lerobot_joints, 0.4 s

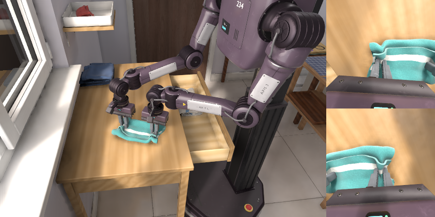R joints 20 -4 -6 64 -21 -83 -28, 535 -120 783, 0 7 -100, 83 -56 -4, 13. L joints 8 -4 -43 79 7 -85 93, 410 -39 782, 6 2 -100, 83 -55 4, 8. Torso joints 824. Base. Camera 587 738 1577, -21 -74 -64, -96 27 0
{"right_j1.pos": 19.5, "right_j2.pos": -3.6, "right_j3.pos": -6.0, "right_j4.pos": 64.2, "right_j5.pos": -21.0, "right_j6.pos": -83.1, "right_j7.pos": -28.0, "right_grip.pos": 11, "left_j1.pos": 7.7, "left_j2.pos": -3.6, "left_j3.pos": -42.6, "left_j4.pos": 78.8, "left_j5.pos": 6.5, "left_j6.pos": -84.7, "left_j7.pos": 92.5, "left_grip.pos": 7, "t1.pos": 823.6, "forward.pos": 0.0, "left.pos": 0.0, "turn_left.pos": 0.0}

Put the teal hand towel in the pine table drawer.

{"right_j1.pos": 19.4, "right_j2.pos": -3.9, "right_j3.pos": -5.4, "right_j4.pos": 64.5, "right_j5.pos": -21.7, "right_j6.pos": -83.9, "right_j7.pos": -28.4, "right_grip.pos": 6, "left_j1.pos": 7.6, "left_j2.pos": -3.3, "left_j3.pos": -42.4, "left_j4.pos": 79.5, "left_j5.pos": 6.5, "left_j6.pos": -85.1, "left_j7.pos": 92.4, "left_grip.pos": 4, "t1.pos": 823.2, "forward.pos": 0.0, "left.pos": -0.2, "turn_left.pos": 0.0}
